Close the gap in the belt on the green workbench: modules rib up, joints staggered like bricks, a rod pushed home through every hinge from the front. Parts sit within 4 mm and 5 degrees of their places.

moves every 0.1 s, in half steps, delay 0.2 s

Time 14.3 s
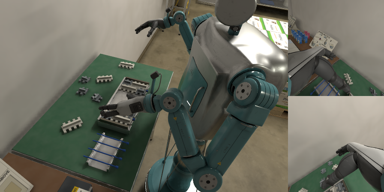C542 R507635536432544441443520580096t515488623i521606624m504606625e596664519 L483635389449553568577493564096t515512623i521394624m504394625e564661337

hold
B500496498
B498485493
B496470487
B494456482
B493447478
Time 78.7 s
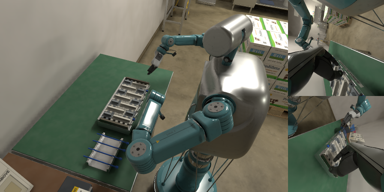C542 R523695526460591512471500404011t516529624i515565626m506544574e614653565 L520697452459587529447503415011t515471624i515434626m506456574e510658349

Lt501533497i501470496
hold
hold
hold
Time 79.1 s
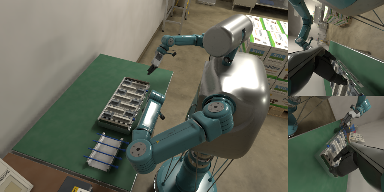C542 R523695526460591512471500404011t516529624i515565626m506544574e614653564 L520697452459587529447503415057t515501626i515402626m506456574e510658349

hold
hold
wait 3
L492500493498498497500t499492501i499503500
L480502484496498493500t499487501i499508500
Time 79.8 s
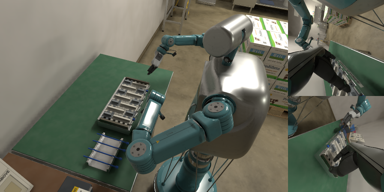C542 R523695526460591512471500404011t516529624i515565626m506544574e614653564 L520697452459587529447503415069t516512623i516399625m506456574e510658349

L462502468493494488500t500485500i500510500
L447502454490492483500t500488495
L430504443488490475500t500489488i500507491
L419504435486488471500t500488483i500510484
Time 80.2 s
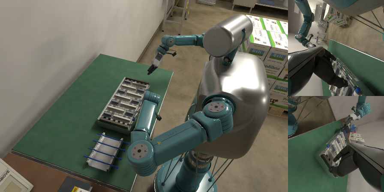C542 R523695526459591512471500404011t516529624i515565626m506544574e614653564 L515698447464590524450503414050t515498624i515409626m506456574e511656346

L414504431486486471500t501491487i501511483
L416506430485486469500t501489492i501510489
L417508429484488470500t501490497i501510496
L418512431485488472500t501489499i501510499
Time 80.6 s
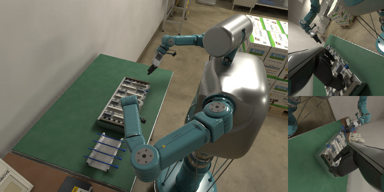C542 R523695526459591512471500404011t516529624i515565626m506544574e614653564 L498699432482598513458504409030t516484608i516422610m506456574e513650338

L421526436485488474500t501491500i501511500
L429540441486490476500i501505500
L442548452488492479500i501504500
L455550463491492484500t499505499i500503499
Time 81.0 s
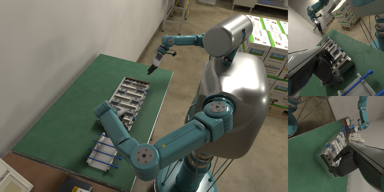C542 R523695526460591512471500404011t516529624i515565626m506544574e614653564 L482703418502600502467502406012t517472607i517434608m506456574e513649338

L470542475492494490500t500504500i500502500
L485528485495498496500t500499500
L494514494t501497500e497498506
Lt500498500
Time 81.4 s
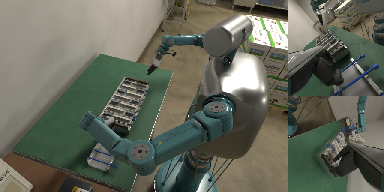C542 R523695526460591512471500404011t516529624i515565626m506544574e614653564 L474712411513599496471500404013t517474606i518436608m506457574e510653344

Lt500498499i500504499m500500499
Lt500498500i500501500m501500500
Lt500498499i500502499
Lt500499500i500499500m500500501
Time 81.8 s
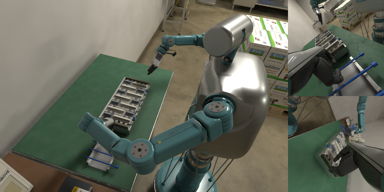C542 R523695526460591512471500404011t516529624i515565626m506544574e614653564 L474714410513599496471500404009t517471606i518437608m506457574e510653345

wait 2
L499508503
L499516503
L499526503499500498500
L499530503
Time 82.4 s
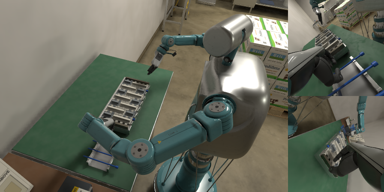C542 R523695526460591512471500404011t516529624i515565626m506544574e614653564 L474715411513599496471500404007t517469606i518437608m506457574e510653345

L499524503
L498514501
L500508500
hold
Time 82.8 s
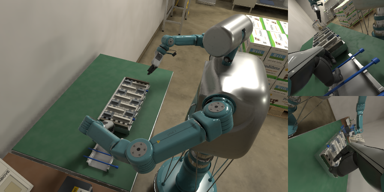C542 R523695526460591512471500404011t516529624i515565626m506544574e614653564 L473720411513599495471500404007t517469606i518437608m506457574e510656348

hold
hold
Lt500495500i500505500
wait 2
Li501505500
